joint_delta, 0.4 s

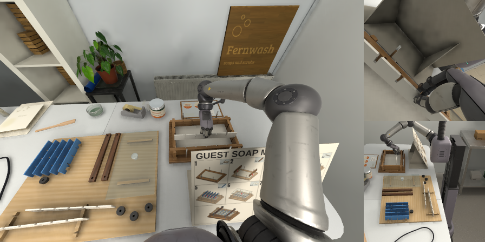R joints 123 24 35 79 155 99 31, 436 -150 107, -9 1 -100, -99 10 9, 0, tips 12 33 104, 19 44 106, 5 45 105, -9 36 47. Torso joints 844. Base. Head -6 49. Camera 129 -9 564, 66 -6 -75, -10 -100 0

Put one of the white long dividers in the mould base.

R492496495501494494502500t499512495i499494497m499493497r500500500
